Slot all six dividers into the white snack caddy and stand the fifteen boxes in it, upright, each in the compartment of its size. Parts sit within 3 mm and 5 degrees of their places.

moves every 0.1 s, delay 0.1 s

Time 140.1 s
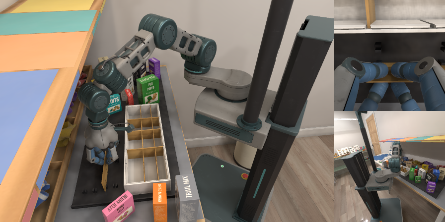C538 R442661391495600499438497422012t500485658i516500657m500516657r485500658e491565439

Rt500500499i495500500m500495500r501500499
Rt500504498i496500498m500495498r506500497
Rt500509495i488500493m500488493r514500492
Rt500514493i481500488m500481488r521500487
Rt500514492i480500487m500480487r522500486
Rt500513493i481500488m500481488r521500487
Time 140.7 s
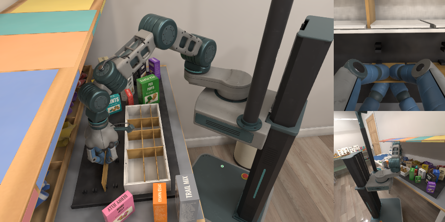C538 R443661391496600499438497422005t500488657i512500657m500512657r488500657e491565439

Ri482500489r520500488
hold
Rt500512493
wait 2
R500494500
R500487500
R501483500500499500500
R502481500500496500500
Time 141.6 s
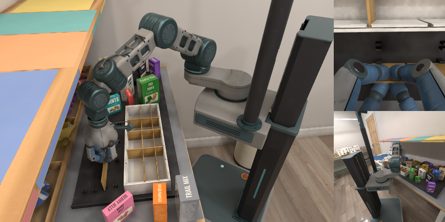C538 R443657391495600499438497422004t500489656i512500656m500512657r488500657e492563440

R505477498498488501500
R509474496497479503500
R515475495497472503500
R519479493498468502500
R521485493499466501500
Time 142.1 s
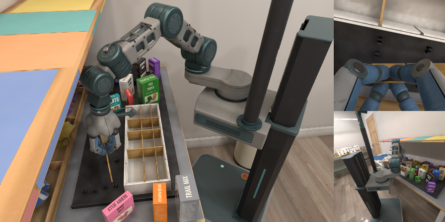C538 R447646389493600494467492406004t500489656i512500656m500512657r488500657e498556445

R521491494501466500500
R521495495502467499500
R520497494503467498500
R520498495503467498500
R520499495504467498500
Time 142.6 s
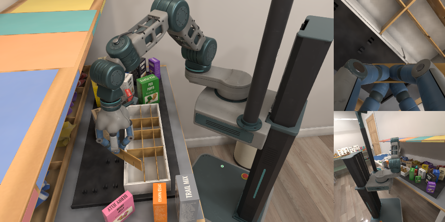C538 R457642386498600493521493402004t500489656i512500656m500512657r488500657e501554445

R520500495504467497500
R520501494503468496500e501505493
R518502496502471496500e500506494
R515501497502476497500
R508500498501486498500
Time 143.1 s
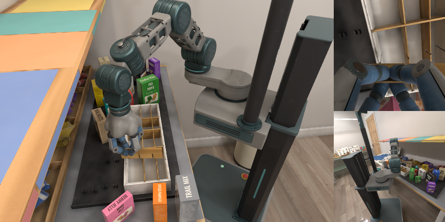C538 R468642384506600499574495432004t500489656i512500656m500511657r488500657e502555441

R503501499
hold
hold
hold
R500501501496501500500
